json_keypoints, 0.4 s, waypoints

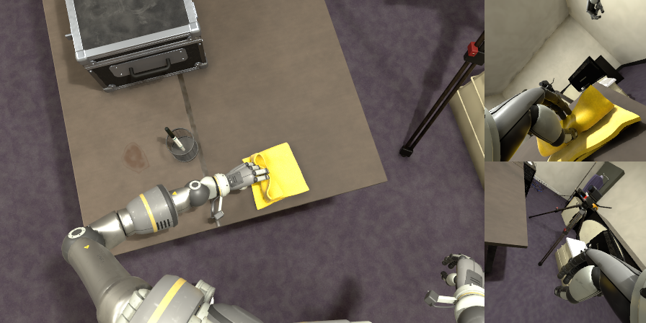R 630 -306 254, 0 0 -100, 100 0 0, 11, tips 12 28 105, 20 51 105, 5 51 105, -8 34 55, -18 33 50. L 638 173 43, 49 -41 -77, -60 48 -64, 23, tips 12 -22 105, 20 -57 105, 5 -57 105, -9 -34 55, -19 -34 49. Camera 451 115 1181, 17 11 -98, 50 -87 -1
{"right": {"points": [630.0, -305.8, 373.7, 614.2, -305.7, 253.8, 645.1, -305.6, 253.7], "thumb": [12.3, 27.6, 104.7], "index": [20.1, 51.2, 105.4], "middle": [5.0, 50.9, 105.1], "ring": [-8.1, 34.2, 55.0], "little": [-17.9, 32.9, 50.2]}, "left": {"points": [578.7, 221.5, 134.8, 625.3, 183.0, 29.0, 650.7, 162.4, 56.2], "thumb": [12.5, -21.8, 104.6], "index": [19.6, -56.8, 105.1], "middle": [5.1, -57.0, 105.2], "ring": [-8.7, -33.7, 55.2], "little": [-18.6, -33.6, 49.0]}}

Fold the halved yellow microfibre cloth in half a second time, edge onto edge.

{"right": {"points": [630.0, -305.7, 373.7, 614.1, -305.6, 253.8, 645.1, -305.5, 253.7], "thumb": [12.3, 27.4, 104.8], "index": [20.1, 51.4, 105.4], "middle": [5.0, 51.0, 105.0], "ring": [-8.1, 34.2, 55.1], "little": [-17.7, 32.3, 50.3]}, "left": {"points": [579.1, 220.7, 136.9, 622.4, 184.7, 27.6, 654.3, 158.8, 61.8], "thumb": [13.1, -16.5, 104.5], "index": [19.6, -63.0, 105.0], "middle": [5.1, -62.3, 105.1], "ring": [-8.8, -33.7, 54.6], "little": [-18.4, -33.6, 49.1]}}
